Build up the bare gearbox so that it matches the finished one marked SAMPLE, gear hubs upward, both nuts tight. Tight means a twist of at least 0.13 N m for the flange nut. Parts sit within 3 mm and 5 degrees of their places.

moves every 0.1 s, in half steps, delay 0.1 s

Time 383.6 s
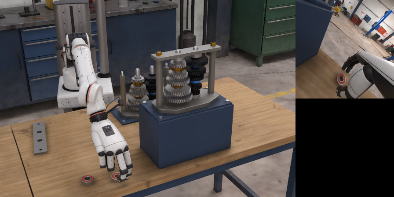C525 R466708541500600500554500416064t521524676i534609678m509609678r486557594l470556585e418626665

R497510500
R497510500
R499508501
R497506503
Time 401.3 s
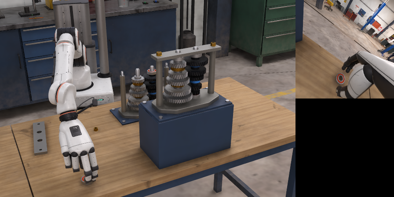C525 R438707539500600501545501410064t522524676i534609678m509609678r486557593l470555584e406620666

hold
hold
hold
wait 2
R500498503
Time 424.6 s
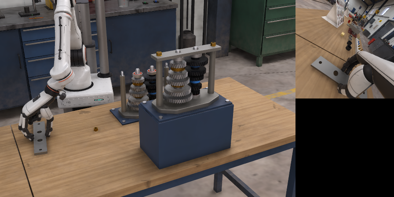C525 R375712616500600499404500470045t521532676i534599678m509599678r487558583l470558575e399582710

R500496503
R500494503r499502498
R500490503
R500486500
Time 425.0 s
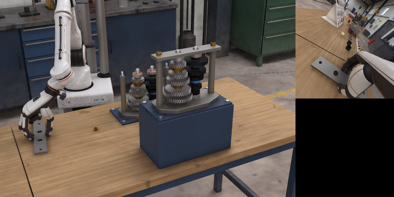C525 R375712617500600500404500470045t521532676i534599678m509599678r486559581l469559573e399582710

R500484500t503535490i498482496r500502499
R500490503t503528492i498483496m500484495
R500488500t504525493i498487497m500487496
R500486500t504522494i499491498m500491497l500501499
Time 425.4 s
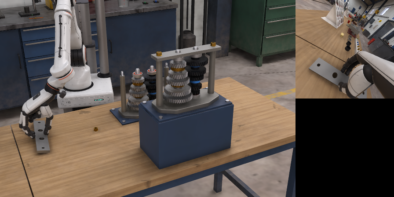C525 R375710617500600499404500471033t520538676i533592677m509593676r486561580l469559573e399581711

R499490501t503517496i499495499m499495499
Rt503513497i499497499m499497499
R499494501t502510498i499498500m500498500
Rt501507498i500497499m500497499
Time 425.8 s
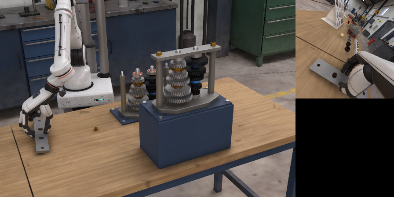C525 R375709616500600499404500470035t521538676i533594678m508594677r486561580l469560572e399581712

Rt500505499i500496499m500496499
R500506503t499493503i501504501m500503502r500497510l501496509
R499498501
hold
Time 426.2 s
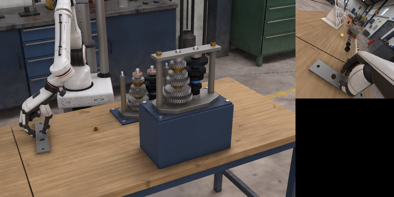C525 R375709616500600499404500470029t522542676i533592677m509592677r486559585l469557577e399581712

Ri500501500m500501500r500500503l500500502
Rr500500503l500500502
Rr500500503l500500502
Rl501500503
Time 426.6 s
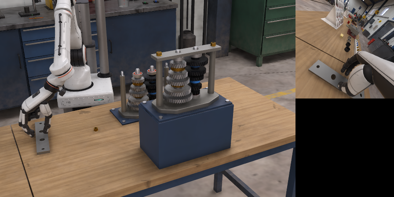C525 R375708616500600499404500470034t521539677i534594678m509594678r486558591l469556582e399581713

Rt500494500i500506500m500506500r500499502
Rt500489500i500511500m500512500
Rt500484500i500515500m500516500
Ri500512500m500512500
Rt500493500
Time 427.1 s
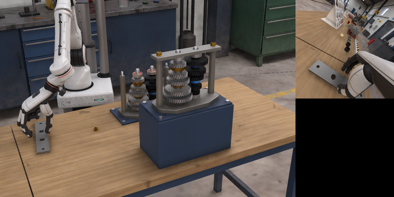C525 R375708616500600499404500470057t521528677i534606678m509606678r486557594l470556584e399581713

Ri500502500
hold
hold
R501502501
R503504503
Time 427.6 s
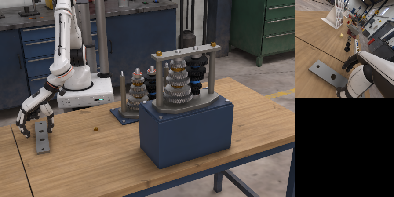C525 R375708616500600499404500470070t521521677i534612678m509612678r486557594l470556584e399581713

R506506502
R506506502
R503504503
hold
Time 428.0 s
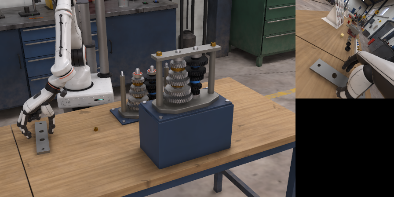C525 R376709617500600499404500471070t521521677i534612678m509612678r486557594l470556584e399581712

hold
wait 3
R501498501
hold
hold
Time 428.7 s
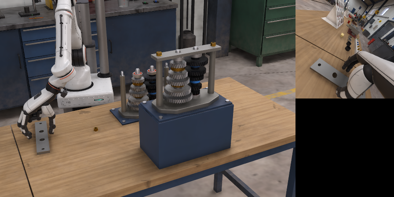C525 R376709617500600499404500470070t521521677i534612678m509612678r486557594l470556584e399581712

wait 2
R500498500 B499500500
R500498497 B498500500
R500498494 B496500500
R499500492 B495500500
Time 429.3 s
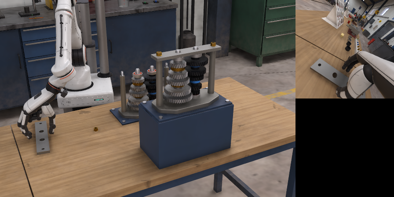C525 R376709617500600499404500470070t521521677i534612678m509612678r486557594l470556584e399581712

R499500492 B494500500
R502498489 B494501500
R502498486 B493501500
R502498486 B492500500
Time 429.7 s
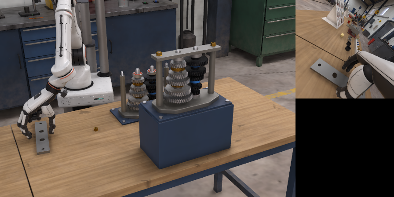C525 R377709616500600499404500470070t521521677i534612678m509612678r486557594l470556584e399582712

R500498484 B490500500
R502498480 B489501500
R503500481 B489501500
R503498479 B489501500
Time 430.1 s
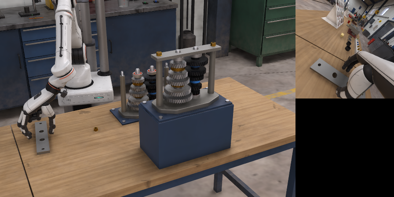C525 R376709617500600500404500471070t521521677i534612678m509612678r486557594l470556584e399583713

R503498476 B487500500
R504498474 B486500500
R501498474 B486501500
R503498473 B486501500
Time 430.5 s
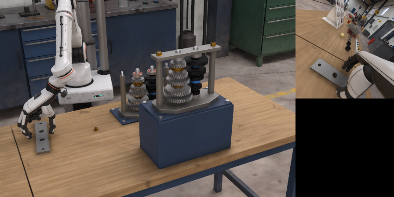C525 R376709616500600500404500471070t521521677i534612678m509612678r486557594l470556584e399585715

R504498471 B485501500
R502498470 B484501500
R502498470 B484501500
R502498470 B484501500
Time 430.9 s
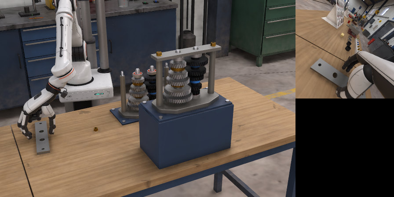C525 R377709616500600500404500470070t521521677i534612678m509612678r486557594l470556584e399588716

R504498469 B484501500
R504498469 B483501500
R504498469 B483501500
R502500470 B483501500
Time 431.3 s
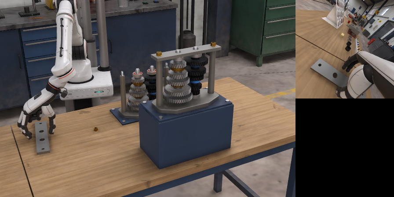C525 R377709616500600500404500471070t521521677i534612678m509612678r486557594l470556584e398591718

R505498467 B483500500
R504498469 B483500500
R504498469 B483501500
R502500470 B484501500
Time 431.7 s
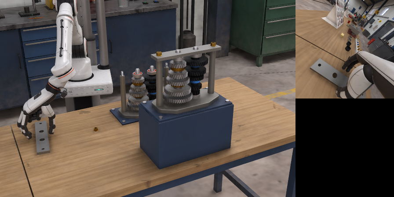C525 R376709617500600500404500471070t521521677i534612678m509612678r486557594l470556584e398595721

R504498469 B484501500
R502498470 B484501500
R504498471 B484501500
R504498471 B484501500
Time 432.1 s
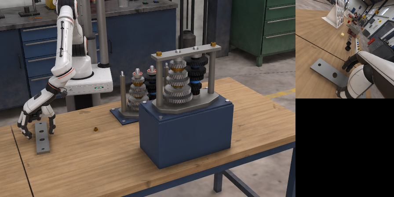C525 R376709616500600500404500471070t521521677i534612678m509612678r486557594l470556584e398599723

R503498473 B485501499
R501498474 B487501499
R503498476 B487500500
R503498476 B487500501
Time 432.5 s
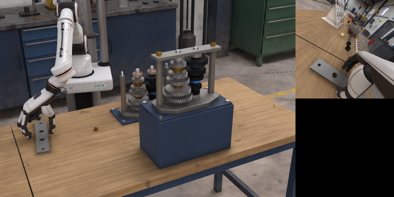C525 R376709617500600500404500471070t521521677i534612678m509612678r486557594l470556584e397604725

R503498479 B488501500
R502498480 B489501500
R502498483 B490500500
R500498484 B491500500
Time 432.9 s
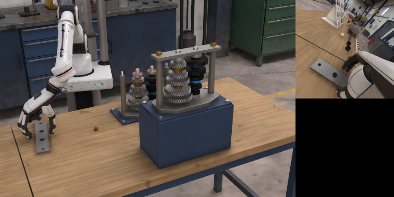C525 R377709617500600500404500471070t521521677i534612678m509612678r486557594l470556584e397608727

R500500484 B492501500
R502498486 B493501500
R502498489 B493500500
R501498493 B494500500
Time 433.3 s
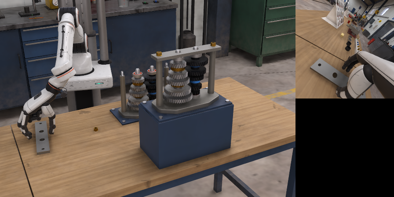C525 R376710617500600500404500471070t521521677i534612678m509612678r486557594l470556584e397611728

R500496494 B495500500
R500498494
B498500500
R500500497
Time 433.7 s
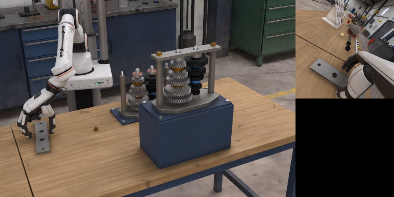C525 R376709617500600499404500471070t521521677i534612678m509612678r486557594l470556584e397613729

hold
hold
R500498503
hold
hold
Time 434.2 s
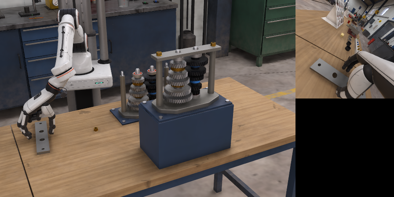C525 R376710617500600499404500471070t521521677i534612678m509612678r486557594l470556584e397613729

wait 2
R503502505
R506506508
R506508505
R502508504
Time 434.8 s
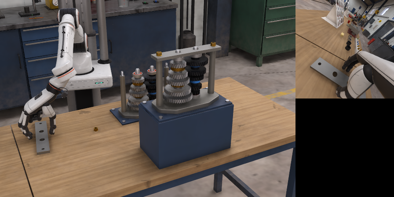C525 R377710617500600499404500471070t521521677i534612678m509612678r486557594l470556584e397612729

R500508503
R499506501
R499504501
hold
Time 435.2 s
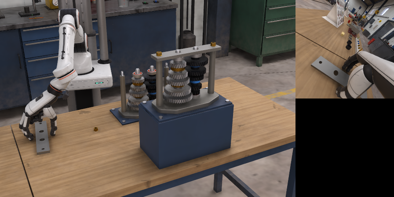C525 R377712618500600499404500470070t521521677i534612678m509612678r486557594l470556584e397613729

Rt500500499
hold
hold
R500502503
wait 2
Rt500505500i500495500m500495500
Rt500511500i500489500m500489500
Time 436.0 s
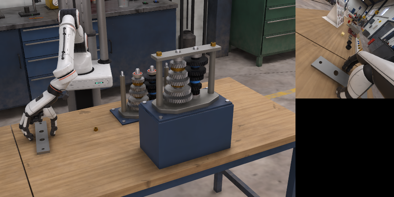C525 R377712617500600499404499470070t521521676i534612678m509612678r486557594l470556584e397613729

Rt500512500i500488500m500488500
Rt500510500i500488500m500489500
Rt500504500i499500500m501500500
R500504503t501503499i499498499m500498499r500500499l500500499
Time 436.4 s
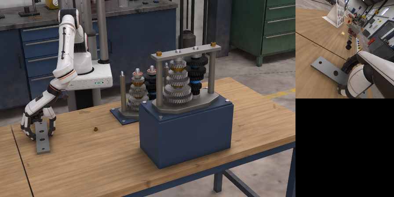C525 R377712617500600499404500470049t521530677i534600678m509600678r486557594l470556584e397613729

R500504503t501511498i499495499m500495498r500500496l500500496
Rt502516497i499491498m499491497l501500496
Rr500500496l501501496
Rt502519496i499489498m500490497r500500496l501501496
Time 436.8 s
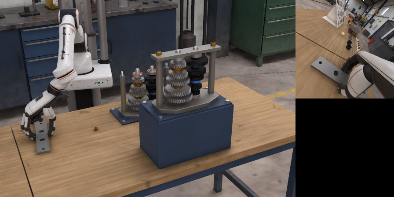C525 R377712617500600499404500470047t521532676i533600678m509600677r486557590l470556581e397613729

Rr500500496
R502502504501498501500r500501496l500501497
R506502508501492501500r500501496l500501497
R511502512501484501500
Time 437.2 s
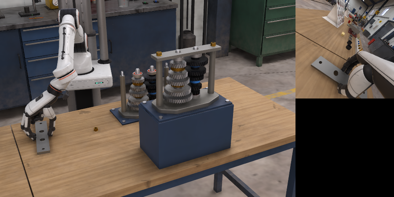C525 R377712618500600499405499469046t522532676i533600678m509600677r486558585l470558576e397613729

R514502518503476500500t500518497r499501496l500501497
R514502520501472499500
R514502520500470500500
R511504521500470500500t499518496m499491498r500502499l500501499
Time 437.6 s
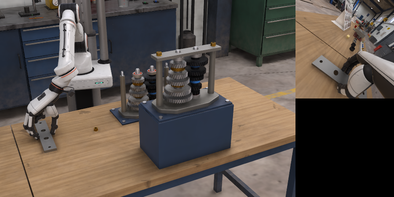C525 R380712620499600500412499453046t523532676i533600678m509600677r486558581l469559573e397607733

R510502519501470499500
R507502519501470499500
R505504518500470500500t498518496i500489498r499502499
R504502520500470500500
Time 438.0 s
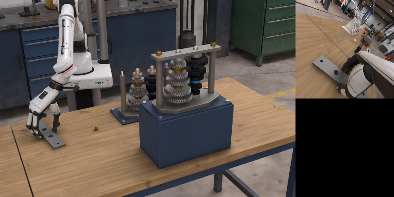C525 R382712624500600500425500434046t523532676i533601678m509599678r486560580l469560572e396601739

R504502520501470499500
R501502520501470499500t497518496
R500504518500470500500
R500502518500468500500
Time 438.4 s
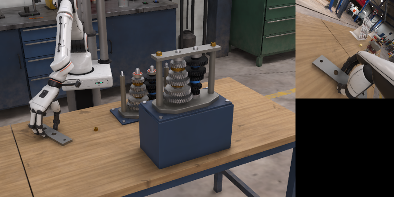C525 R383712627500600500441500420046t523532676i534601678m509599678r485561579l469560572e394596744

R500502518501468499500
R495502517501470499500t496518496
R495504517501470499500
R495502517501470499500
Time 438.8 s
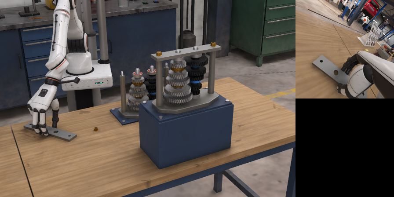C525 R382712630500600500460500408046t523532676i534601678m509599678r485561579l469560572e391593749

R495502517500472500500
R497504516500474500500
R497504513501478499500
R495502512501480499500
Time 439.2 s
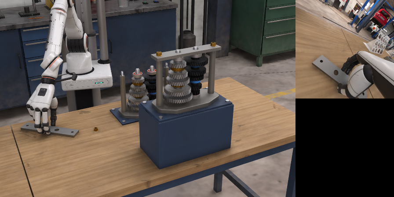C525 R382712632499600500479500402046t522532676i534601678m508599678r485561579l469560572e388591751

R495504512501482499500
R495504512501484499500
R496502510500484500500
R495502512500484500500
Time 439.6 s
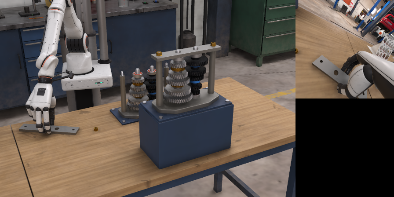C525 R381712633500600500491500400046t522532676i534601678m508599678r485561579l469560572e386590752

R495502512501484499500t496517496
R495502512501482499500
R498502511500482500500
R497502513500482500500
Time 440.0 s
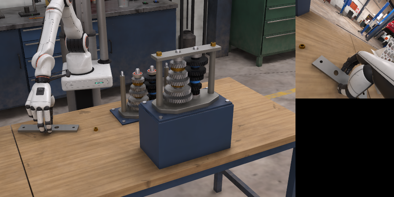C525 R380712635500600500503500400046t521532676i534600678m508599678r485561579l469560572e385590753

R495502512501480499500
R494502513501478499500
R494502516500476500500
R491502519500472500500
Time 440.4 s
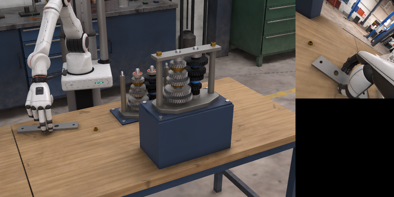C525 R379712637500600500517500402046t520532676i534600678m508600678r485561579l469560572e383590753

R491502522501470499500
R490502523501470499500
R489502528501472499500t499518496
R484502534501478499500
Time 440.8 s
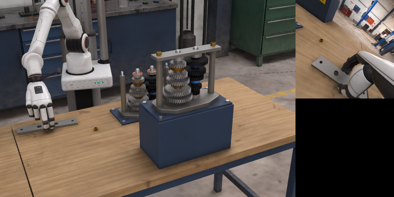C525 R378712641500600500538500407046t520532676i534600678m508600678r485561579l469560572e380590754

R481502542
R479502548
R478502550t503517497m500490497
R478502550
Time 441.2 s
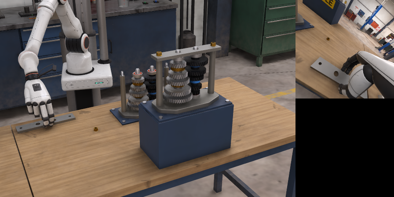C525 R374712650500600500544500410046t517533676i534600678m509601678r485561579l469560572e378588757

R478502550
R480502544
R486502533
R493502520t504517497m500489497
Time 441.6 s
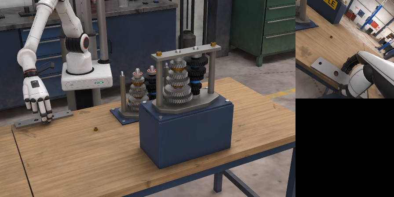C525 R370712658500600500544500410046t518532676i534600678m509601678r485561579l469560572e377585763

hold
hold
hold
Rt502509499i499495499m500495499
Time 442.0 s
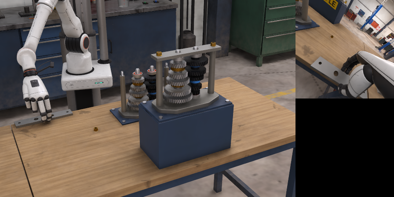C525 R369712660500600500544500410046t519532676i535600678m509600678r485561579l469560572e377584765

Rt499500500i499500500m499500500
Rt500499500i500501500m500501500
Rt500499500i500502500m500502500
Rt500498500i500502500m500502500
Rt500497500i500503500m500503500
R500502503t501494500i500508500m500507500r500498505l501497503
Rt502496500i500508500m500507500l500498504
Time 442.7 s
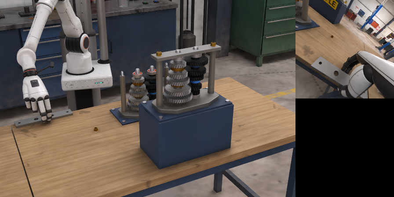C525 R369712660500600500544500410053t518528676i534602678m509603678r485561580l469560572e377584765

Rt502498500i500508500m500506500r500497509l501497508
Ri499505500m500504500r500499506l501499505
R500502500500500500500t501500500r500500505
R499502501496498499500m500501500r500500503l500500502
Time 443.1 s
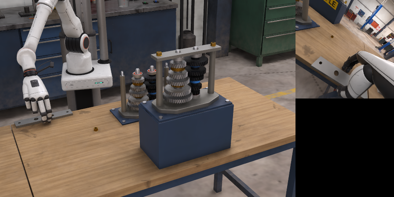C525 R369712660500600500544500410063t520525676i534610678m509610677r485558589l469556580e377584765

R497504503494498498500i500501500r500499504l500500502
R497504503493498496500i500500501m500499501r500500503l500500502
Ri500499501r500499502l501500502
Rm500499501
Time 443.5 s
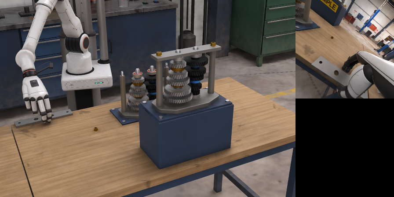C525 R369713660503600495546495411064t521525676i533610678m509610678r486558593l469556582e376584765

Ri500498500m499499500l501499502
Rm499498500
hold
Ri501498499
Ri501497499
Rm501499500
Ri499500500
Ri499501500
hold
Rm500498500
hold
Rt500505500i500495500m500494500
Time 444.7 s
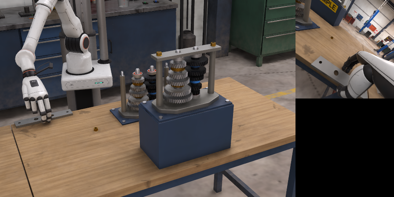C525 R369713660503600495545494411061t521525676i533608678m509608678r486557594l470555585e376584765

Rt500511500i500490500m500489500
Rt500511500i500489500m500488500
Rt500501500i500501500m500499500
R499504504t501514497i499496499m499494497r500501497l500501498
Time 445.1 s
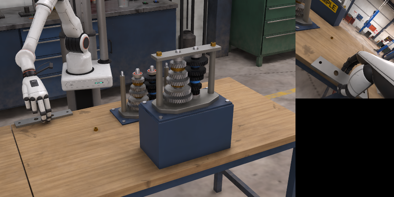C525 R369713660503600495546494411048t521531677i534601678m509601679r486557594l470555585e376584765

Rt503528492i499489497m499488495r500500496l501500496
Rt503534490i498483496m499483494r500500496l501501496
R500504503r500500496l501501496
Rt503534490i498481496m500481494r500501496l501501496
